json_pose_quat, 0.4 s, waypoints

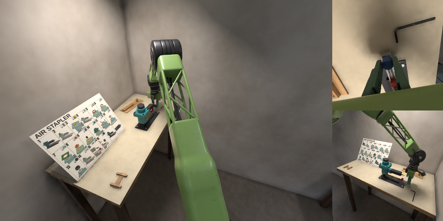R 990 -154 34, 0 0 -100, -69 -72 0, 26. Base. Head -23 35. Camera 21 160 707, 75 -32 -57, -39 -92 0
{"arm": {"position": [0.990, -0.154, 0.034], "rotation": [0.002, 0.928, -0.371, 0.001], "gripper": 0.026}, "base": [0.000, 0.000, 0.000], "head": [-0.403, 0.612]}

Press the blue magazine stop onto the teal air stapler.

{"arm": {"position": [0.990, -0.154, 0.036], "rotation": [0.001, 0.928, -0.372, 0.001], "gripper": 0.041}}
